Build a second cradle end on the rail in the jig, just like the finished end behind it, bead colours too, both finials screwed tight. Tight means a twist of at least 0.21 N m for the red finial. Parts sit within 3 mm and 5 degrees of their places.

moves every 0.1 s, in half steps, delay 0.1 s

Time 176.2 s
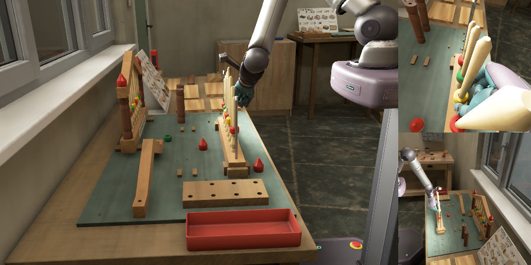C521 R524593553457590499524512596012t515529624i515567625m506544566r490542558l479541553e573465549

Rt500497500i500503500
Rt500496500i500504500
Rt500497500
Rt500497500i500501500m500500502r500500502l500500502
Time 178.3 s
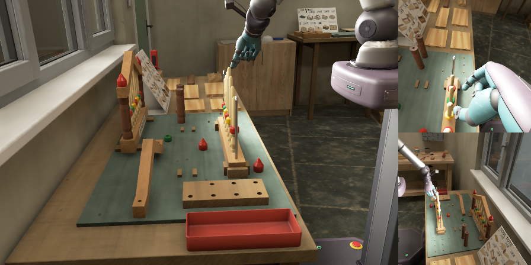C521 R529552555456590504528510595021t515522624i515572626m506544574r490540566l479539559e604439527

R381540522506512502500t500498500i500502500
R391568515506510502500
R403584512508510504500t500498500i500502500
R413598510508510504500
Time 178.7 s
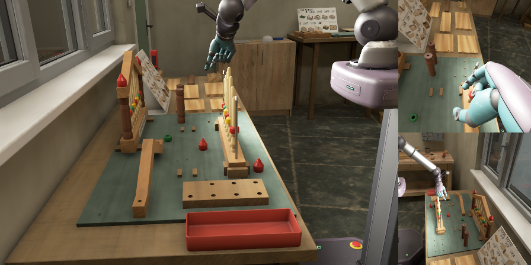C521 R506555560456589510536507593024t515520624i515574626m506544574r490540566l479539559e586449537

R419608510506508502500t500498500i500502500
R426612505506508502500
R432614499506508502500
R438616493506508502500e412612498
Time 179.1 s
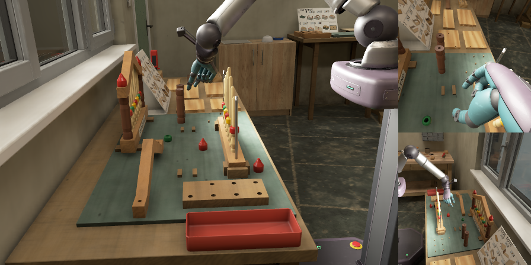C521 R491573562456588516541504591027t515518624i515576626m506544574r490540566l479539559e566466541

R442620489504506502500
R445620487504506502500
R449616486504506502500
R455600488506508502500
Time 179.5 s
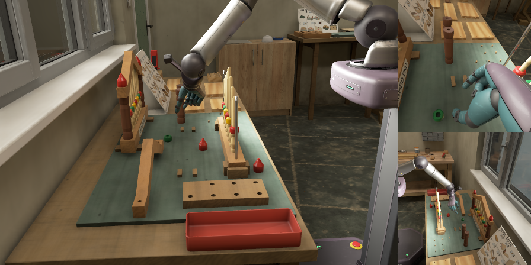C521 R480594561456588520545502589028t515518624i515576626m506544574r490540566l479539559e551486540

R464578490
R478546495504504502500
R492520498
hold
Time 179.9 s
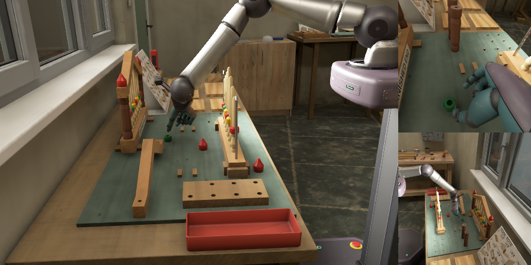C521 R473609559457587524548500588028t515518624i515576626m506544574r490540566l479539559e544502535

R502500500
hold
R500502500
R494514500
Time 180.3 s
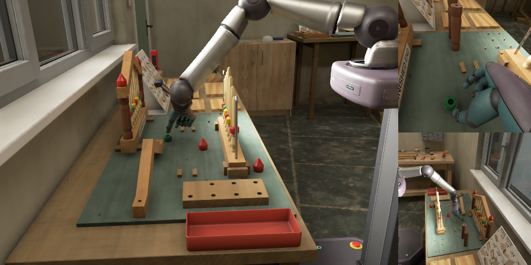C521 R472609559456587525548500588028t515518624i515576626m506544574r490540566l479539559e543503535

R486528501
R480542505
R480546509
R481540511
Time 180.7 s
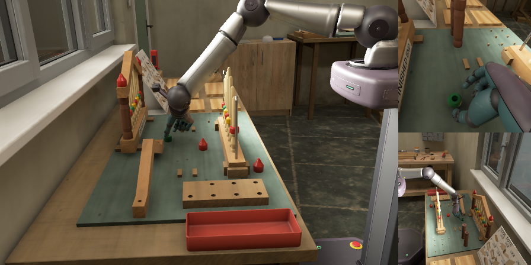C521 R470615560457587524548500588028t515518624i515576626m506544574r490540566l479539559e542508534

R486530509
R492516506
R498508502
hold
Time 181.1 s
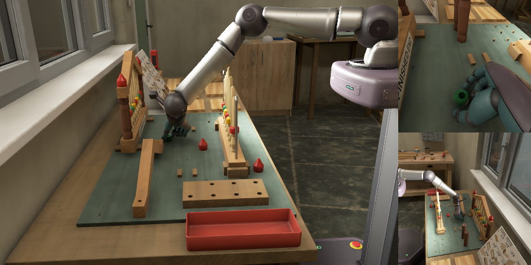C521 R467620561457587524548500588028t515518624i515576626m506544574r490540566l479539559e541515533

Rt501506500i500494500
hold
R502498498t500505500i500494500
Rt500504500i500494500
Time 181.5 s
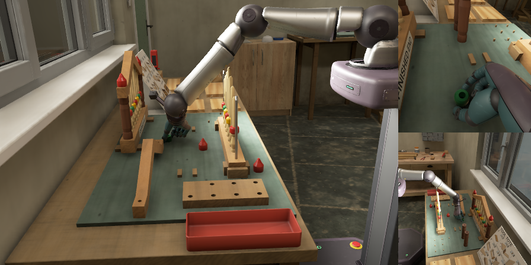C521 R467620561456587524548500588020t515523624i515571626m506544574r490540566l479539559e541515533

Rt500504500i500494500
Rt500504500i500494500
Rt500504500i500494500
Rt500502499i500497499
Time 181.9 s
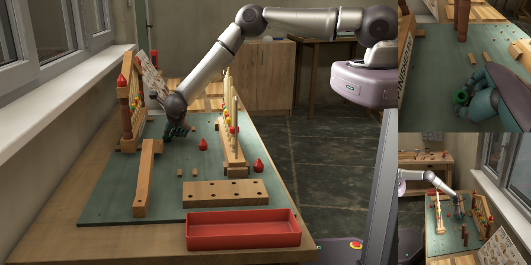C521 R467620561456587524548500588014t515526625i515566626m506544574r490540566l479539559e541515533

Rt500507498i501492497m500500499r500500499l500500499
Rt501512497i502488496m500500497r500500497l501500497
Rt501514496i502487496
Ri502488497m500500497r500500497l501501497
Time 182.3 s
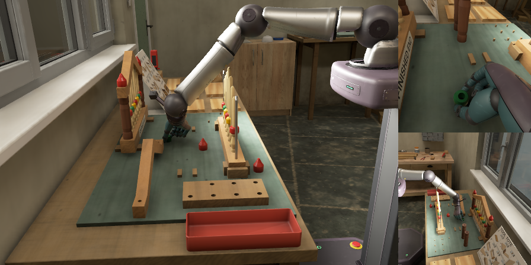C521 R467620561456587524548500588013t515526624i515564625m507544572r490540564l479539557e541515533

Rt501513497m500500497r500500497l501500497
R504498498m500500497r500500497l500500498
R502496498m500500497r500500497l500500498
R502490500
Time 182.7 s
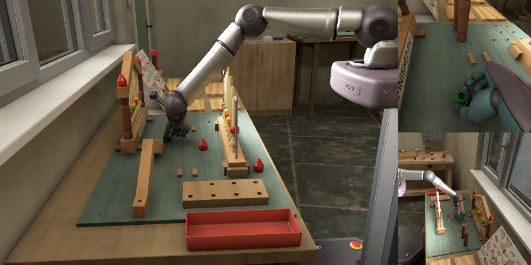C521 R467620561456587524548500588012t515527624i516564626m507544569r491540560l479539554e541515533

R500482502m500500497r500501497l500501498
R502476502
R502474500t502512497m500500497
R504470500m500500497r499501499l500501499
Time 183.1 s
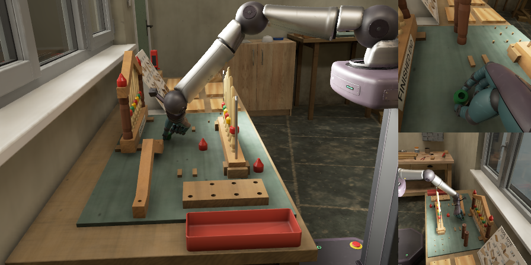C521 R467617561456587524548500588012t515527624i516564626m507544565r491541558l479540552e541513533

R502466500
R502472500
Rm500501499r500501499l500501499
R502494500
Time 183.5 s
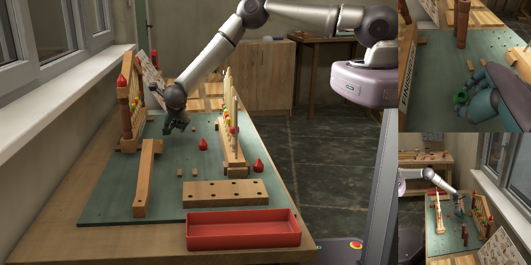C521 R467613561456587524548500588012t515527624i516564626m507544563r490541557l478541551e542509534

hold
hold
R506466498
R510430494
R521396483
